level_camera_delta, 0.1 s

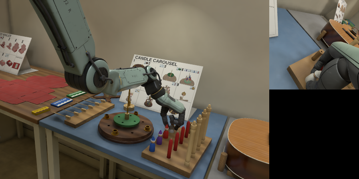R 201 479 891, 5 100 0, 99 -5 -14, 7, tips 20 37 149, 21 75 150, 8 53 89, -14 48 79. Base. Camera 527, 2 34 94, 100 -7 0

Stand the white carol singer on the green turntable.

R500496500500500500493t501510497i501491498m500500496r500500497
